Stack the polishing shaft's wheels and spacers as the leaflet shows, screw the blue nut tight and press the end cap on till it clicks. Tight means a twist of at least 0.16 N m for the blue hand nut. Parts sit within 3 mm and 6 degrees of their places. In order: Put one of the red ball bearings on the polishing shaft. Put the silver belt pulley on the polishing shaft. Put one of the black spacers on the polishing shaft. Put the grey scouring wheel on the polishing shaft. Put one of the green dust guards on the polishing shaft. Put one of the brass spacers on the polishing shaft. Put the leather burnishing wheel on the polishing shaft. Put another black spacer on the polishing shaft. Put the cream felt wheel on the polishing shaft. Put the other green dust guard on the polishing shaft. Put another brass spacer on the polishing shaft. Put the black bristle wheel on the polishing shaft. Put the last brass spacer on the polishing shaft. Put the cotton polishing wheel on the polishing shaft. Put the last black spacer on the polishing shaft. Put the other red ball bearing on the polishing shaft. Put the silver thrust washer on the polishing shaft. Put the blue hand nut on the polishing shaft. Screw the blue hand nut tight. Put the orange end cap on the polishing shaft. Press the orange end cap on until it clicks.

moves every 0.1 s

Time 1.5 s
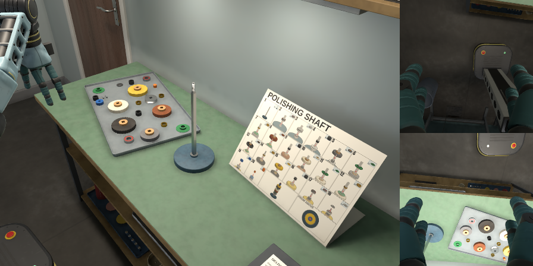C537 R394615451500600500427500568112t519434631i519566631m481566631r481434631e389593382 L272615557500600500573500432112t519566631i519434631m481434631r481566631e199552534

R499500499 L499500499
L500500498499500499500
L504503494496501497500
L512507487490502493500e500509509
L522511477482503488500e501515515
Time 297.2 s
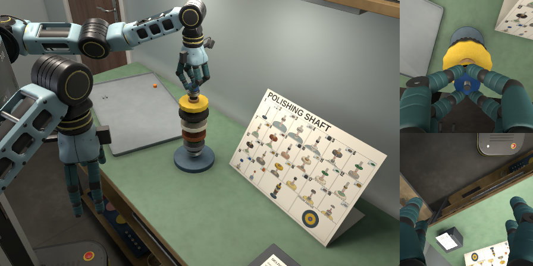C537 R449615362500600500480500598112t519434631i519566631m481566631r481434631e406593309 L497626478499600501567501426000t521507626i519490628m481492628r481510628e424592488

L498498501499570499500t498485493i500530481m500530480r500468480e501496506
Re502501501 L498498501499570500500t498486493i500528483m500528482r500471482
L498498501500570500500t497488494i500526485m500525484r500473484
L498498500500571499500t497490496i500522488m500522488r500476487
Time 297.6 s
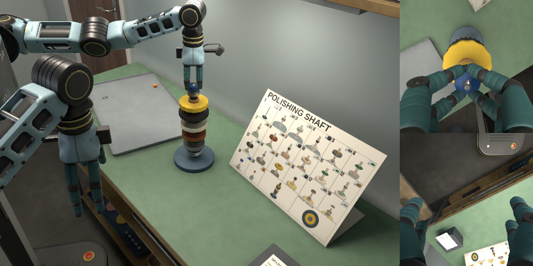C537 R449615362500600500480500598112t519434631i519566631m481566631r481434631e405592309 L497625478500600500491500400000t521507627i519490629m481492629r481510629e424592490

L498498500500571499500t497492497i500519491m500518491r500479490
L498499500499571500500t497494498i500516493m500516492r500482492
L497499501499570500500t498496499i500514495m500513494r500485494
L497499501500570500500t498498499i500510496m500509496r500489495
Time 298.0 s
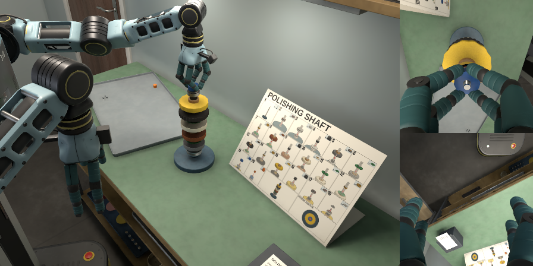C537 R449615362500600500480500598112t519434631i519566631m481566631r481434631e406593309 L497625478500600500420500439002t521507628i519489630m481491630r481510630e424591491

L497499501500570500500t498500500i500507497m500506497r500493497
L497500501500570500500t498501500i500505498m500504498r500495498
L497500501500570500500t498502501i500503499m500502499r500497499
L497500501500571500500i500502500m500501500r500498500
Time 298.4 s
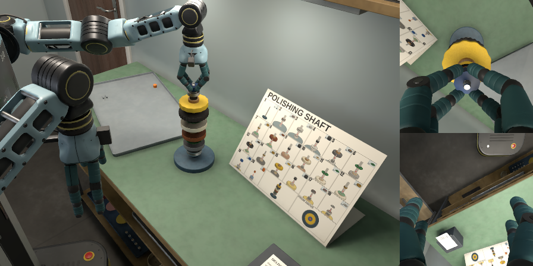C537 R450615362500600500480500598112t519434631i519566631m481566631r481434631e406593309 L497625478500600500401500517004t521508629i519488630m481490630r481511630e424591492

L497500501500571500500t498503502m500501500r500499500
L497500501500570500500i500501500m500499500
L497500501500570500500
L497500501500570500500t498502501i500501500r500500499
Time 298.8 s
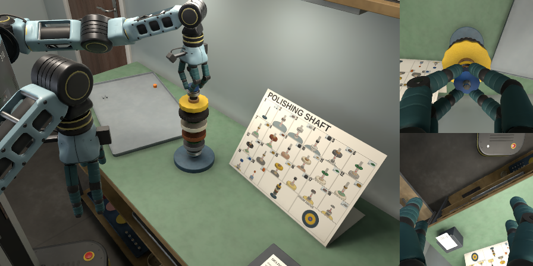C537 R449615362500600500480500598112t519434631i519566631m481566631r481434631e406593309 L497625478500600500446500584006t520510630i519488631m481489630r481511631e424590492

Re502503501 L497500501500571500500r500501500e500493501
L497500501500570500500t498502501
L497500502500570500500i500501500m500499500
L497500502500570500500
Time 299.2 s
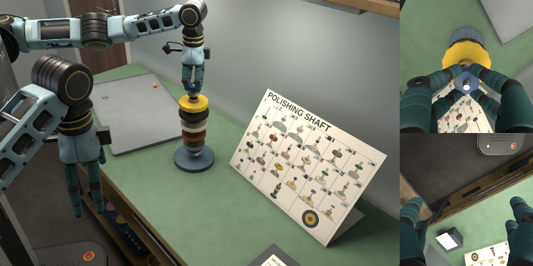C537 R450615362500600500480500598112t519434631i519566631m481566631r481434631e406593309 L497625478500600500525500597007t520511631i519488631m481488630r481513630e424588493

L497500502500571500500i500500501
L497500502500571500500i500499500
L497500502500570500500i500500499
L497500502500566500500t499501500
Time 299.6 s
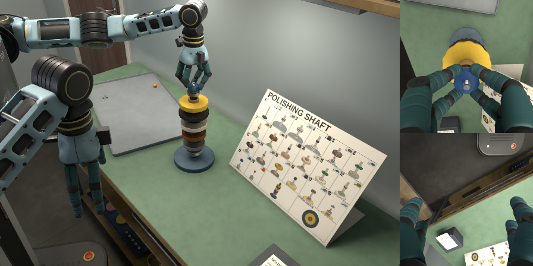C537 R449615362500600500480500598112t519434631i519566631m481566631r481434631e406593309 L497625478499600500589500546008t520512631i519487631m481488630r481513631e424588493

L498500502500547499500
L498500502500525499500i500501500
hold
Lm500501500r500499500
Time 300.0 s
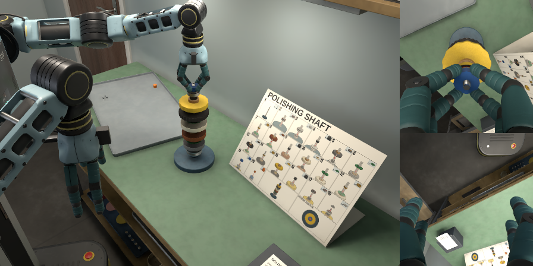C537 R449615362500600500480500598112t519434631i519566631m481566631r481434631e406593309 L497625478500600501600500506009t520512631i519487631m481488630r481513631e424588494

hold
L498500502499500500500
L498499502t499504500i500498500m500497500r500503500
L498499502500496500500t499510501i500492501m500491501r500509501
